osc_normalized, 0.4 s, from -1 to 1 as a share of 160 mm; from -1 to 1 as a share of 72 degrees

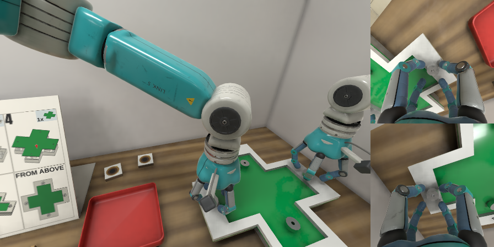R 546 -172 78, 0 0 -100, 44 90 0, 42, tips 0 -27 123, 27 0 123, 0 28 123, -28 0 123. L 379 50 79, 0 0 -100, -71 70 0, 42, tips 0 28 123, 27 0 123, 0 -28 123, -28 0 123. Base. Head 22 31. Camera 160 33 398, 79 31 -52, 37 -93 0

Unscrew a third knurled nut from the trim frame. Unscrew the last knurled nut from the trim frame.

[0.004, -0.001, -0.052, 0.000, 0.000, 0.000, 0.34, 0.000, 0.000, 0.000, 0.000, 0.000, 0.000, 0.000, 0.000, 0.000, 0.000, 0.000, 0.000, -0.004, 0.004, -0.048, 0.000, 0.000, 0.000, 0.32, 0.000, 0.000, 0.000, 0.000, 0.000, 0.000, 0.000, 0.000, 0.000, 0.000, 0.000, 0.000, 0.000, 0.000, 0.000, 0.000, 0.000]
